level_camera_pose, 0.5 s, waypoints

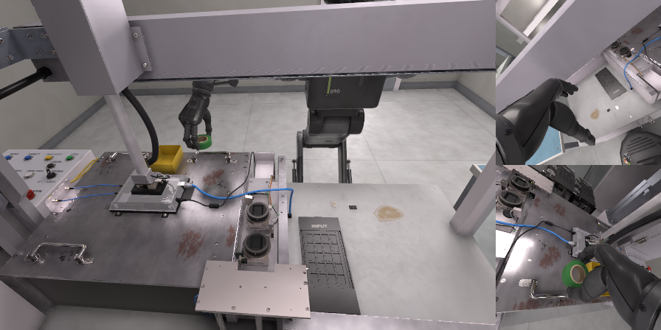R -174 443 700, 0 100 0, -47 0 -88, 55, tips 15 13 125, 24 82 125, 6 82 125, -10 42 56, -22 42 51. L 316 210 769, 0 100 0, 9 0 100, 96, tips 15 12 123, 21 -106 124, 4 -106 125, -13 -107 122, -28 -104 102. Camera 1488, -4 62 78, 100 6 0
R456611425500600500453500412055t500500500i500500500m500500500r500500500l500500500 L579552442500600500509500600096t500500500i500500500m500500500r500500500l500500500

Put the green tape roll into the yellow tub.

R422615425500600500450500413040t501519498i499492499m500490498r500499501
